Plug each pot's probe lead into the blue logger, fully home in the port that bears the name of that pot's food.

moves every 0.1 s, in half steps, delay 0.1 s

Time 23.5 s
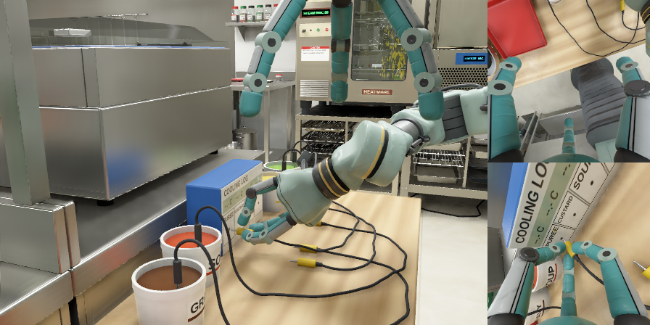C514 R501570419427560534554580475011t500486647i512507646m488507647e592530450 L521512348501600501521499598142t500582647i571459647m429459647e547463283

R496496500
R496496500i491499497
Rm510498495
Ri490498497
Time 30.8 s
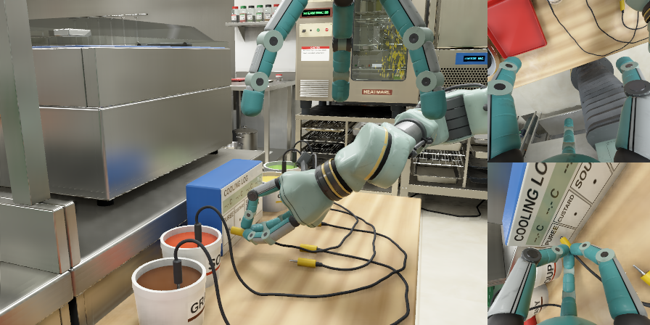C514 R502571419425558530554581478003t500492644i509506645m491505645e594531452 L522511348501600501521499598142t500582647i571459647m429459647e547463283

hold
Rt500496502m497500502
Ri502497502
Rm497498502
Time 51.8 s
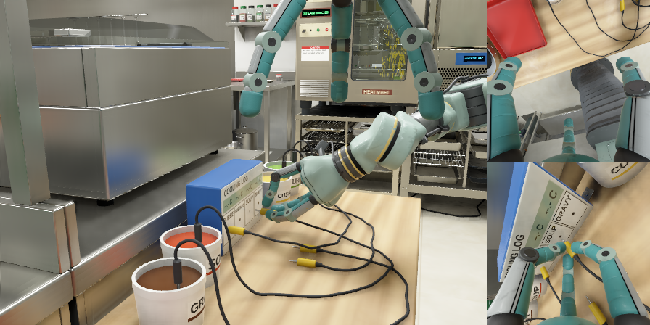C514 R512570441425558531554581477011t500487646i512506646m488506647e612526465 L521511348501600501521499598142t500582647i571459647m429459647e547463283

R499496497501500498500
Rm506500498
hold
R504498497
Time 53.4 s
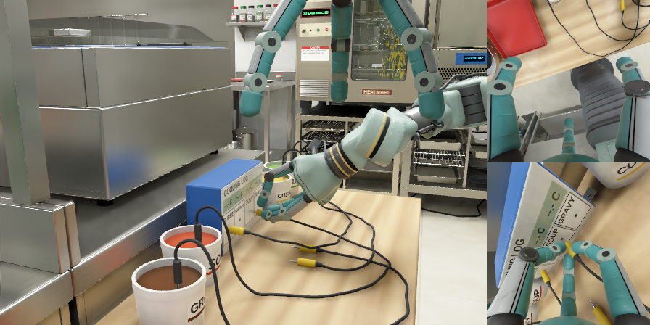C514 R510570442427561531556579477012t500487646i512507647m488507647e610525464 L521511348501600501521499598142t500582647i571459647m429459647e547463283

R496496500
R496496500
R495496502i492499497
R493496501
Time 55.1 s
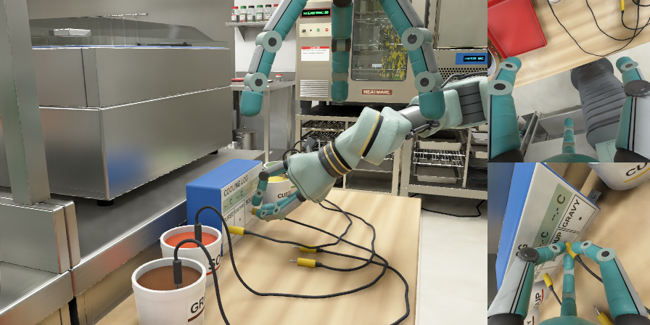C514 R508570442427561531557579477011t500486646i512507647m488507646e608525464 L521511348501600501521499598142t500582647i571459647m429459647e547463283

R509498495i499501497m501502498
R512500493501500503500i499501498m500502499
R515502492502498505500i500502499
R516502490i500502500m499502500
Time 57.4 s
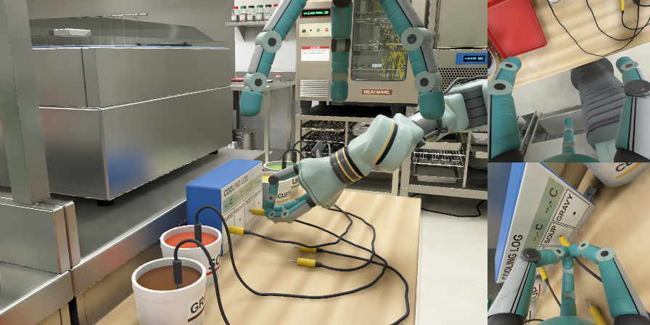C514 R511571441425558531554581479000t500495641i508503642m493503643e611527465 L521511348501600501521499598142t500582647i571459647m429459647e547463283

Rt500511493i479490485m521490485
Rt500506497i485493491m515493491
Rt500504499i489495494m511495494
Rt500503499i491496495m509496495
Rt500501500i494498497m507498497
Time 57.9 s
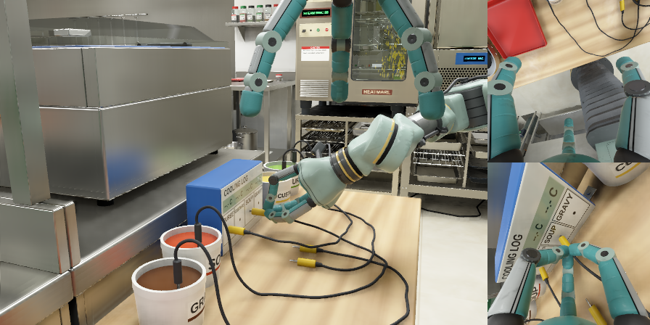C514 R511571441425558531554581479000t500494643i508503643m492503643e611527465 L521511348501600501521499598142t500582647i571459647m429459647e547463283

Rt500498502i498500500m502500500
hold
Rm503499499
Rt500501500i496499499m504499499
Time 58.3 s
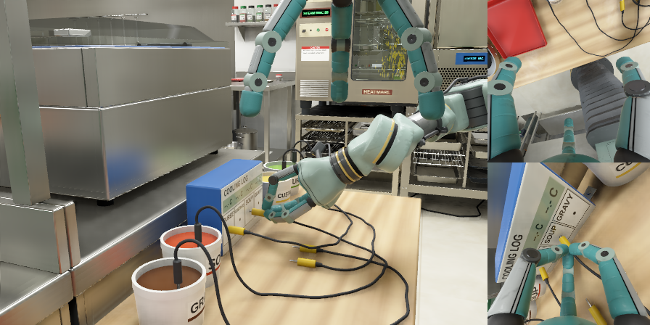C514 R511571441425558531554581479002t500492645i509504644m492504645e611527465 L521511348501600501521499598142t500582647i571459647m429459647e547463283

hold
Rm504499498
Rt500501499i496499498
R501498498
Rm504498498
hold
R498496499
R496496500
R493496501i496499499
R490496502
R489496504
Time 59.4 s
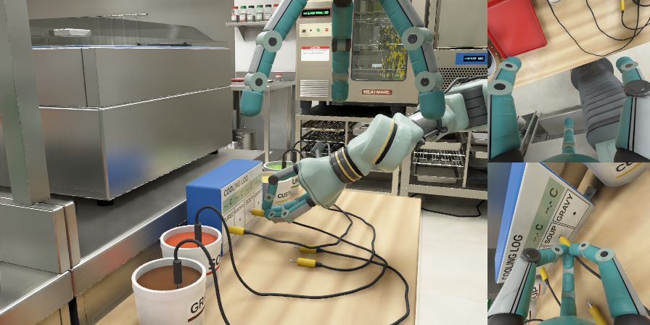C514 R511571441425558530554581479002t500492644i508504644m492504645e611527465 L521511348501600501521499598142t500582647i571459647m429459647e547463283

R487496505
R487496505t500501500
R484496506501500503500
R483496507m505497498
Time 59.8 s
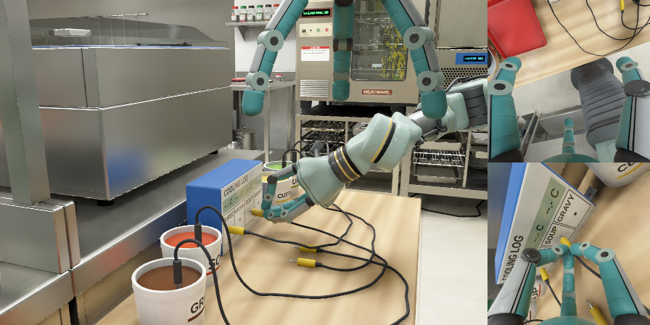C514 R511571441425559530555581479003t500493644i509506645m491505645e611527464 L522511348501600501521499598142t500582647i571459647m429459647e547463283

R483494507t500501500i494496497
Ri494495497m506496497
hold
hold
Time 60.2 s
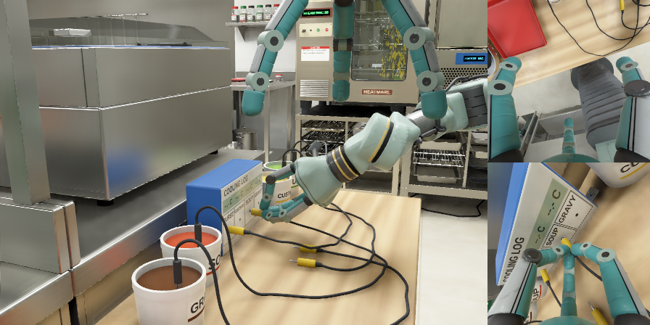C514 R510571441425558530554581479004t500493644i509507645m491506645e610527464 L522511348501600501521499598142t500582647i571459647m429459647e547463283

hold
R486494506
hold
R487492505
hold
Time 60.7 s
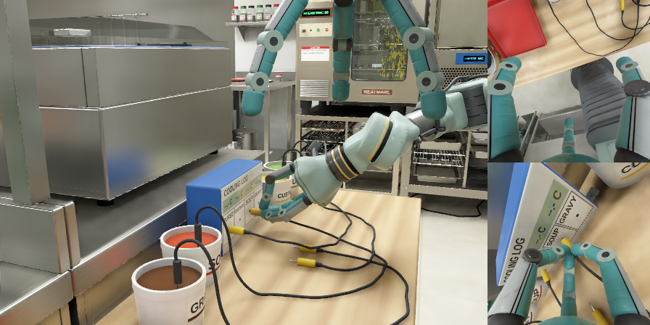C514 R509570442425559530554581479003t500494644i509507645m491506645e610526464 L522511348501600501521499598142t500582647i571459647m429459647e547463283

R490492502
hold
hold
R493492501i493495497m507496497
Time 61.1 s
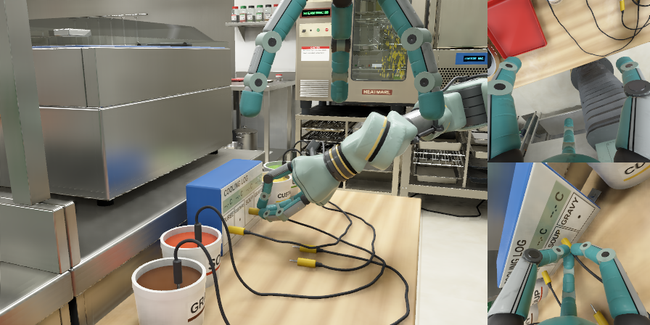C514 R509570442425558530554581479003t500494644i509507645m491505645e610526464 L521511348501600501521499598142t500582647i571459647m429459647e547463283

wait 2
R496494500t500501499
R498496499
R501500498
R502500496
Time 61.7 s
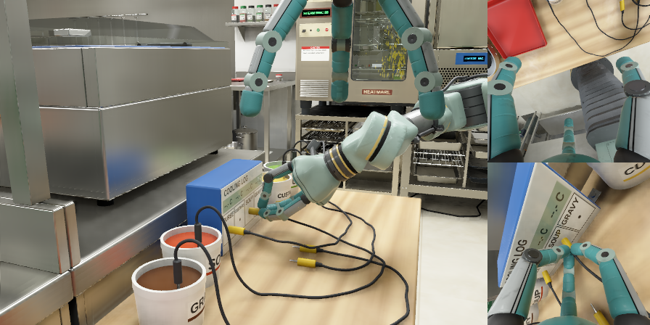C514 R509570442425558530554581479003t500494644i509506646m491505646e610526464 L521511348501600501521499598142t500582647i571459647m429459647e547463283

R504500497
R506500496t500501500
R506500496
R507500495i495498497m506499497
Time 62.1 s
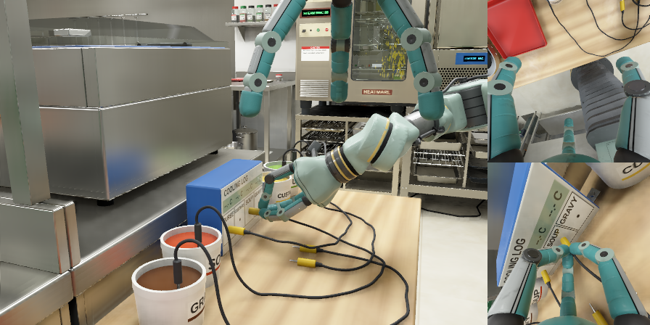C514 R509571442424558531554582479002t500493644i509504646m491503646e611527464 L521511348501600501521499598142t500582647i571459647m429459647e547463283

Rt500499500i496499498m505500498
Rt500501500i496500498m504500498
Ri495499498m505499498
Ri494499498
Rt500502499
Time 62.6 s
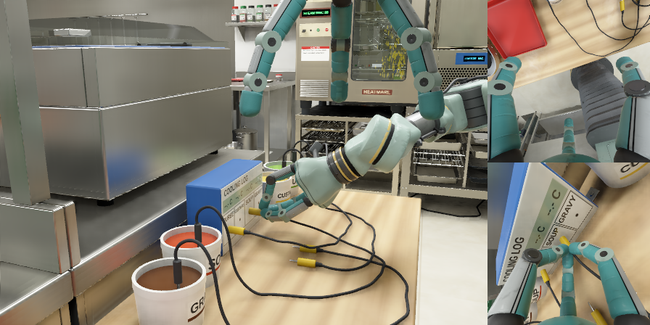C514 R510571441424557531553582479001t500492645i509503646m492503645e611527465 L521511348501600501521499598142t500582647i571459647m429459647e547463283

Ri494498497m505499498
Rt500501499i495499497m504499498
Rt500496500i500502499m500502499
Rt500492502i505505501m494505501
Rt500491502i506506502m493506502
Ri506506502m493506502
Rm496503501
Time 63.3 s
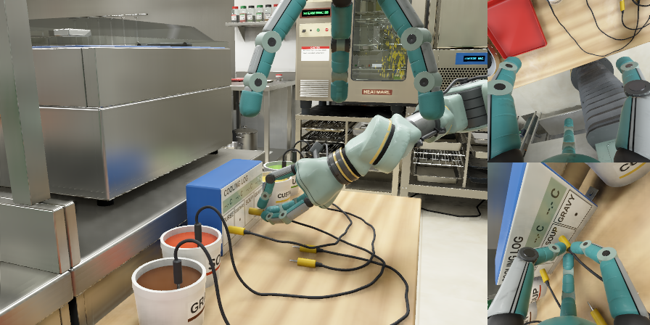C514 R510571441424558530554582479013t500485646i513507646m488506646e611527465 L521511348501600501521499598142t500582647i571459647m429459647e547463283

Ri501501500
hold
R504492497t500495500i503501500m497502500
R504488497
R506482496
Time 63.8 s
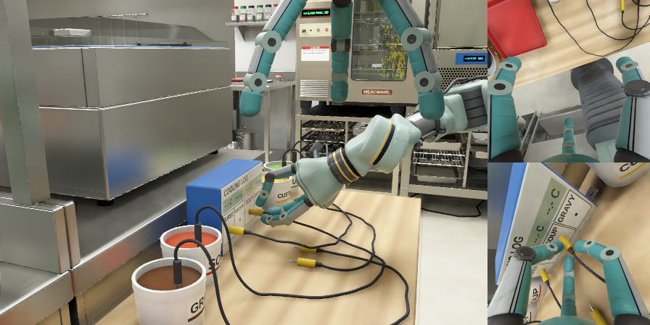C514 R510571441424558530554582479022t500481647i516510647m484510647e611527465 L521511348501600501521499598142t500582647i571459647m429459647e547463283

R509476495t500499500
R514470494
R520468492
R518474491
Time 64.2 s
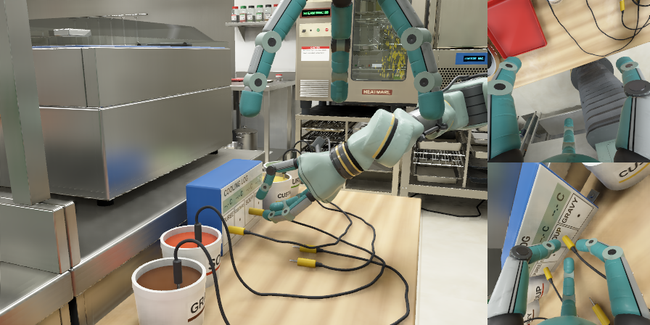C514 R511568441424558530554582479028t500478647i519511647m481511647e612526465 L521511348501600501521499598142t500582647i571459647m429459647e547463283

R512482493
hold
hold
hold
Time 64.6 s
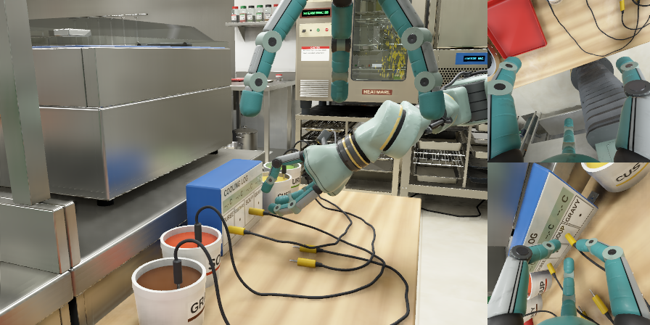C514 R513565440424558530554582479028t500478647i519511647m481511647e613524466 L521511348501600501521499598142t500582647i571459647m429459647e547463283

R505496494
R512494488e497494501
R518492482
R522492477
R524492469
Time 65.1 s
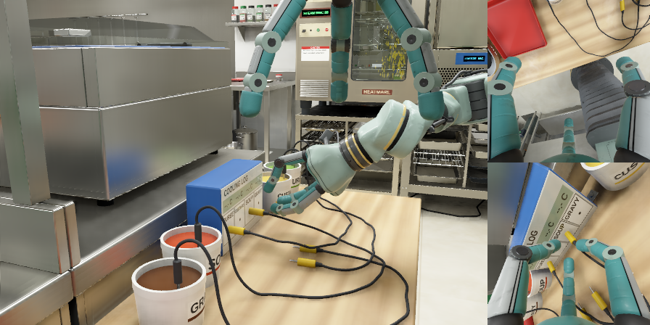C514 R515565439424558530554582479028t500478647i519511647m481511647e613524466 L521511348501600501521499598142t500582647i571459647m429459647e547463283

R526494464500498500500
R530498457
R531502455
R532506453
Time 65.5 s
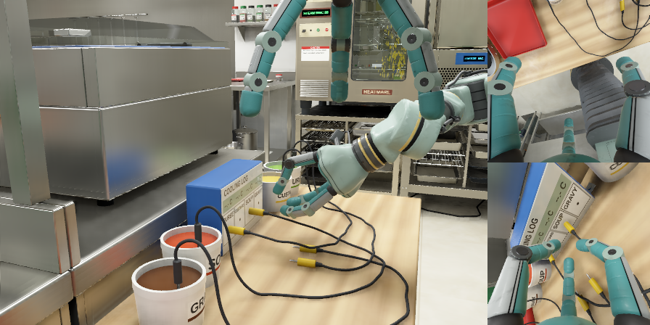C514 R519564434424558530554582479028t500478647i519511647m481511647e613524466 L521511348501600501521499598142t500582647i571459647m429459647e547463283

R531508455
R528512456
R525514459500498500500
R522518464
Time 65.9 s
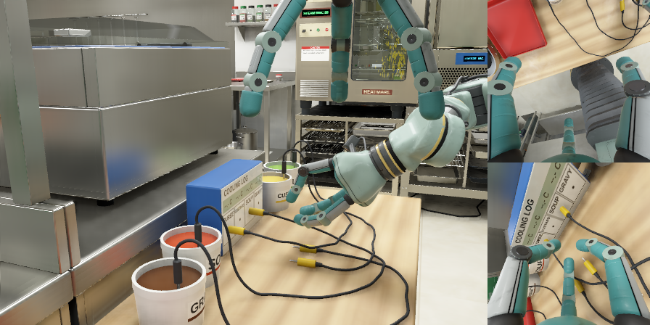C514 R524566426424558530554582479028t500478647i519511647m481511647e611527465 L521511348501600501521499598142t500582647i571459647m429459647e547463283

R518520468
R514522476
R510522480
R508520488
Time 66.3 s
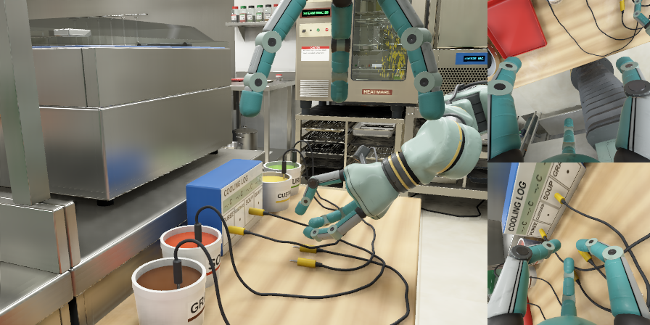C514 R527570421424558529554582480028t500478647i519511647m481511647e610530463 L521511348501600501521499598142t500582647i571459647m429459647e547463283

R503516493
R504510495
R502504496
hold
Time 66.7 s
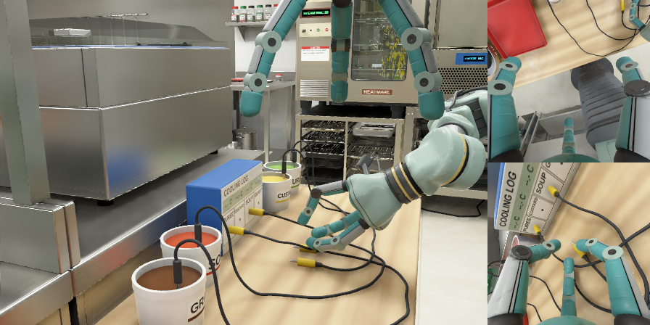C514 R528573420424558529554582480028t500478647i519511647m481511647e610533462 L521511348501600501521499598142t500582647i571459647m429459647e547463283

hold
hold
R501502498500498500500
R501508498500496500500
R500514500500496500500
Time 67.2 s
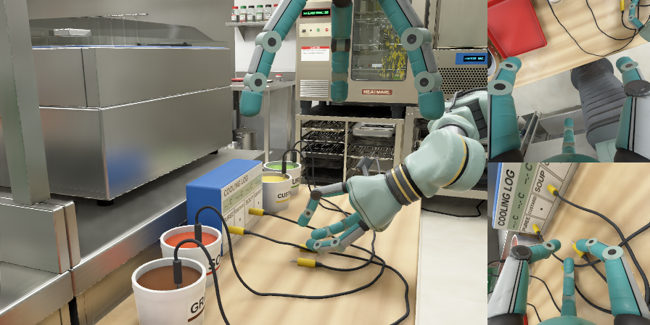C514 R528574420423558529554582480028t500478647i519511647m481511647e610533462 L521511348501600501521499598142t500582647i571459647m429459647e547463283

R500516500500496500500
R500516500500496500500
R501514498500496500500
R501508498
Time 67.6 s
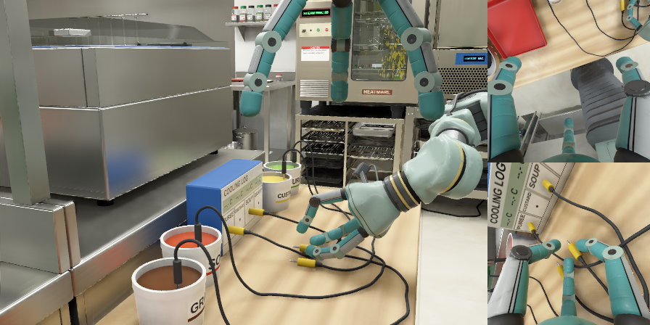C514 R527577420423558527555582481028t500478647i519511647m481511647e611534462 L521511348501600501521499598142t500582647i571459647m429459647e547463283

hold
hold
Rm499502500
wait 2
R502498496500498500500m499503501
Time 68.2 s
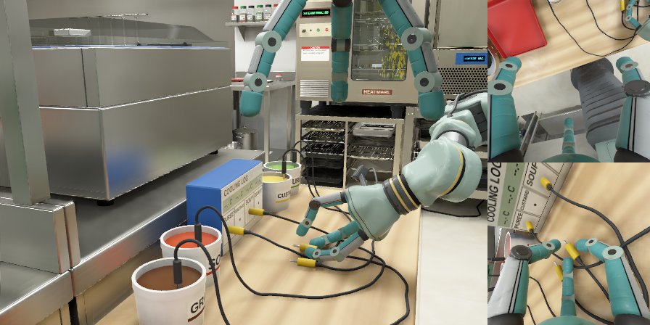C514 R527578420423558526555582481027t500478647i519510647m481509646e611534463 L521511348501600501521499598142t500582647i571459647m429459647e547463283

Rt500504500i497499500m502501501
R502500496502498501500t500508497i489494495m509497497
R502502496t500518491i477487486m521490488
Rt500502501i498499501m501501501
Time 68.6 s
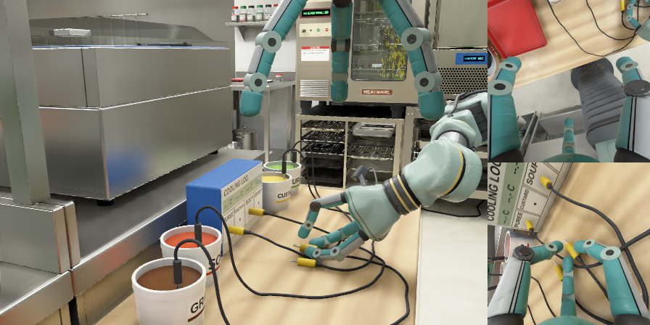C514 R527578420422558525555582482020t500482646i515509646m484508646e612534463 L521511348501600501521499598142t500582647i571459647m429459647e547463283

R502500496t500500501i497499499m504499499
Rt500510495i482493489m519491489
Rt500516490i478490485m523489485
R501498498t500513492
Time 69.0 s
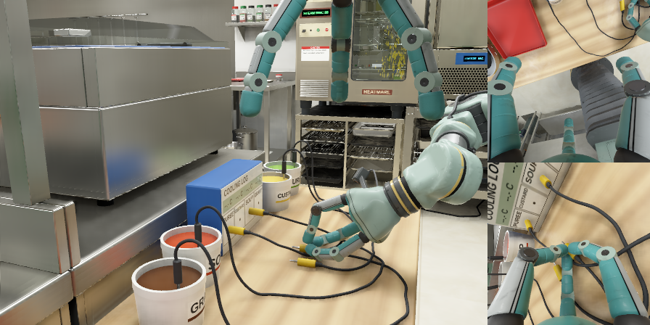C514 R527579420422558525555582482003t500493641i510501643m489502643e612534463 L521511348501600501521499598142t500582647i571459647m429459647e547463283

Rt500510495i477492485m523492485
Rt500504498i482495490m517495490
Rt500503499i484496492m516496492
Rt500502499i486497493m514497493
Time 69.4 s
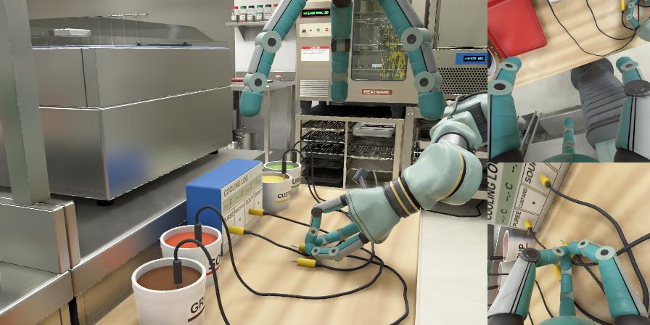C514 R527579420422557525555582482002t500495641i510501644m489501644e612534462 L521511348501600501521499598142t500582647i571459647m429459647e547463283

Rt500501500i487498495m512498495
Rt500500501i490499496m510500496
Rt500491505i504506503m497506503
Rt500492504i504507503m497507503
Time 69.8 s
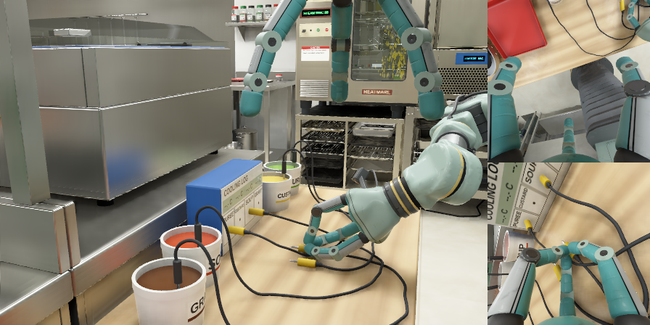C514 R527579420422557525555582483003t500493643i510501644m489502644e612534463 L521511348501600501521499598142t500582647i571459647m429459647e547463283

Ri505508503m497507503
Ri503507502m498507502
hold
hold
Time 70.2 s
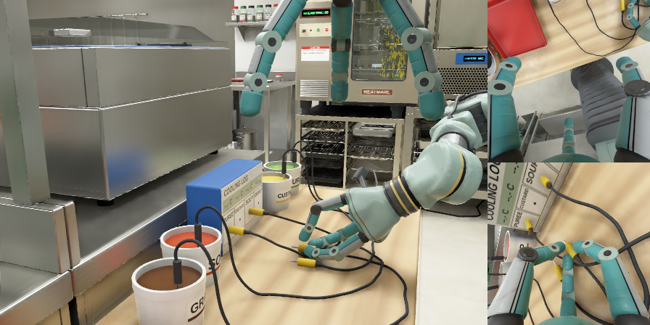C514 R527578420422557525554582483015t500485647i514508647m487507647e612534463 L521511348501600501521499598142t500582647i571459647m429459647e547463283

Rm499505501
Ri501503500m499505501
Ri500503500
Ri500502500m499505501
hold
Rt500502500i498500500m500503500
Rt500505498i494496497m506498497
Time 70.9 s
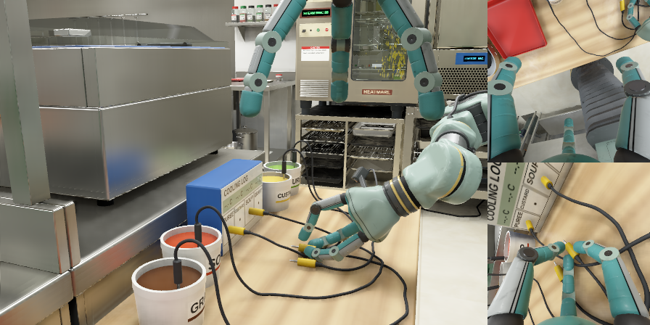C514 R527578420422557526554582483015t500485647i514509647m487507647e612534463 L521511348501600501521499598142t500582647i571459647m429459647e547463283

R504502497t500511495i485491492m515492492
Rt500517490i478487485m523488485
Rt500513493i480490487m521490487
Rt500491504i501504502m499505502
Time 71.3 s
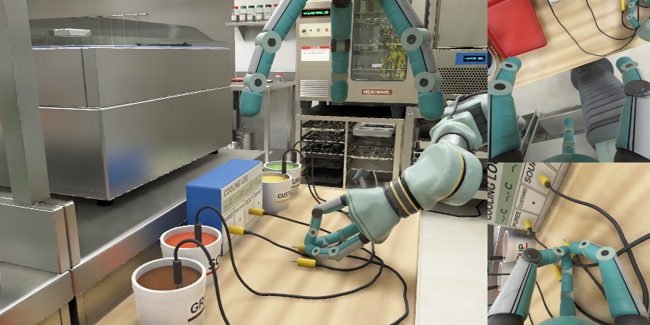C514 R527579420422557525555582482001t500496642i511502644m490502644e612534463 L521511348501600501521499598142t500582647i571459647m429459647e547463283

Rt500491505i501506503m498506503
Ri501506503m498507503
Ri500506502m499507502
hold
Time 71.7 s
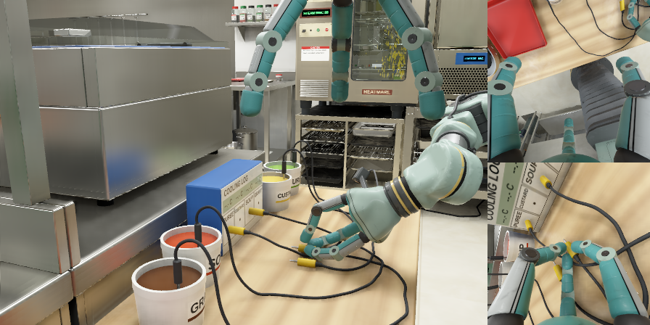C514 R527578420422557525554582483011t500487647i513506647m488505647e612534463 L521511348501600501521499598142t500582647i571459647m429459647e547463283

Rm500506501
hold
Ri498502500m501506501
hold
R502498496i498502499
R502494496
R501488498i497501499m502505501
R498486499m502505500
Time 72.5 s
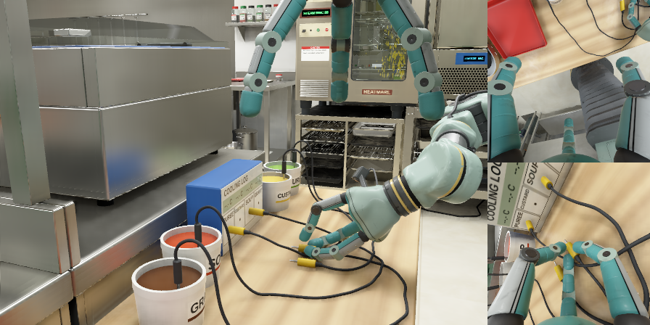C514 R527578420422557526554582483013t500487647i513509647m488507647e612534463 L521511348501600501521499598142t500582647i571459647m429459647e547463283

R493482501
R488482503i497499499m502502499
R480480508i497498499m502500499
R477482511i500498499m501497499
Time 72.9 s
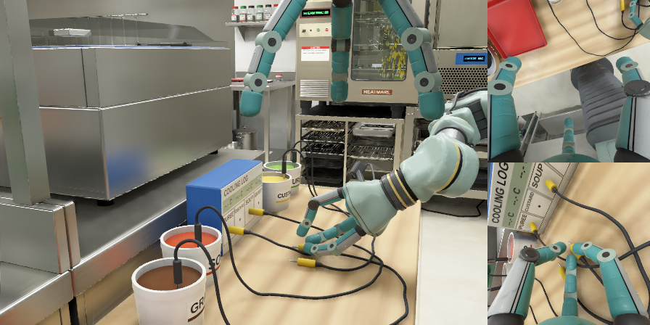C514 R526576421422557525555582482012t500487647i510509647m489512647e611533463 L521511348501600501521499598142t500582647i571459647m429459647e547463283

R477482515m500496500
R481484517i502499500m499496500
R487486514
hold
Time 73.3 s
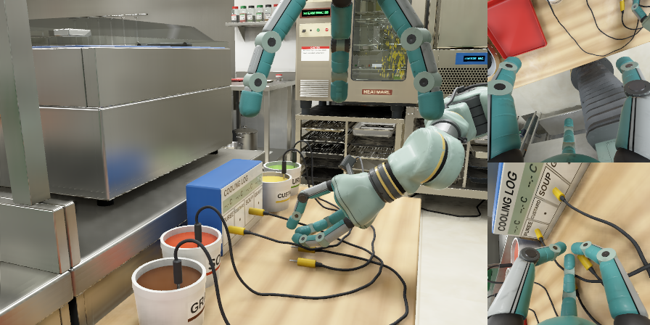C514 R522574423422558525555582482010t500487647i511507646m489508647e610531463 L521511348501600501521499598142t500582647i571459647m429459647e547463283

hold
hold
R505496494499500497500t500499500i501501501m499500500
R509498491t500491500i508505501m493504500
R512498488499498497500i507504500
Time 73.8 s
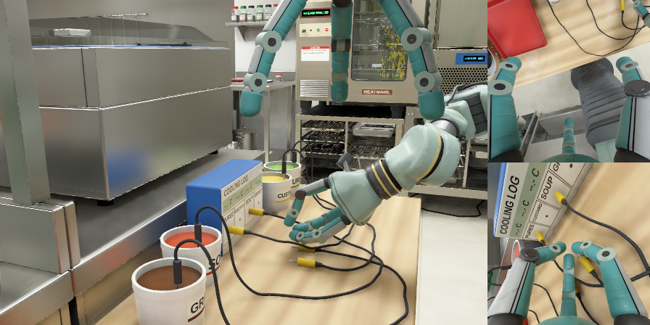C514 R521573424423558525555581482012t500486647i512507647m488507647e610530463 L521511348501600501521499598142t500582647i571459647m429459647e547463283

R516502486500498496500
R518504486498498495500
R517508488498500495500
R516512490496500494500
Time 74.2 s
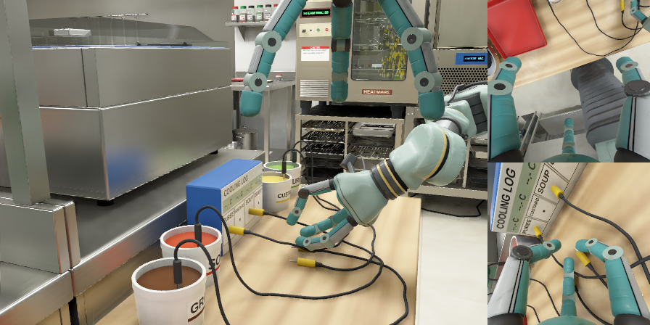C514 R524574422424560524557580482027t500478647i518511647m482511647e610530463 L521511348501600501521499598142t500582647i571459647m429459647e547463283

R513514491499500493500
R511512492499498493500i501500500
R507512495498498495500
R506508496498500495500
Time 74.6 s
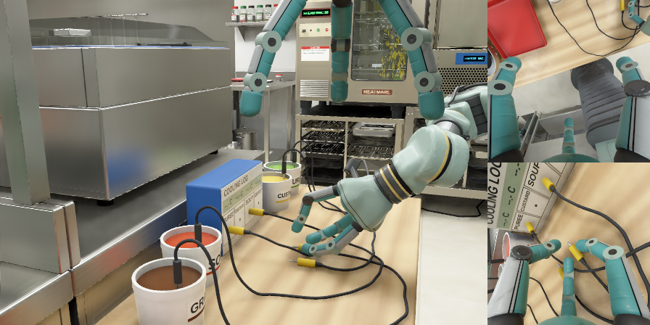C514 R526576421426563523560577482027t500478647i519511647m481511647e610530463 L521511348501600501521499598142t500582647i571459647m429459647e547463283

R505506498
R504502497499500497500
R504500497
Rm499502499
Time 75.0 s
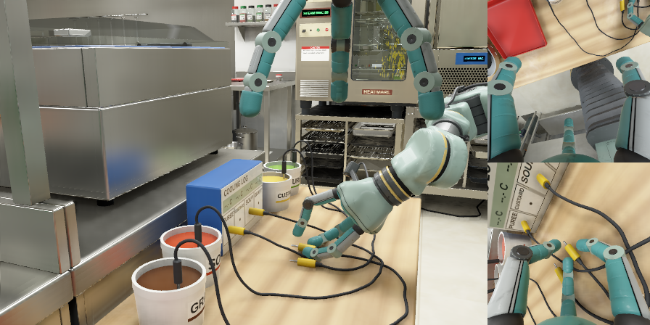C514 R526578421427565523562576481027t500478647i519511647m481509647e610531463 L521511348501600501521499598142t500582647i571459647m429459647e547463283

hold
Ri500501500m499503500
Rm499504500
Rt500502499i499500499m500502500
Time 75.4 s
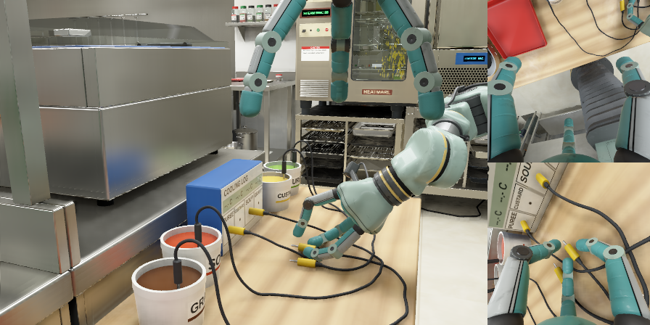C514 R526578421427565522562576481028t500478647i519510646m481509646e611531463 L521511348501600501521499598142t500582647i571459647m429459647e547463283

R502496496t500510496i488494495m511496496
Rt500518491i478488488m521490489
R501494498t500525485i470483477m530484478
Rt500524484i470484474m531483474
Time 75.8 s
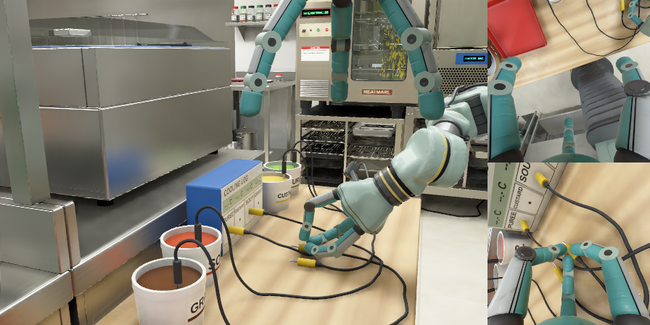C514 R526578421428565522562576481005t500492640i510503642m488504642e611531463 L521511348501600501521499598142t500582647i571459647m429459647e547463283

Rt500516490
Rt500512493i472489479m528488479
Rt500510495i473490481m527488480
Rt500513492i469488475m530486475
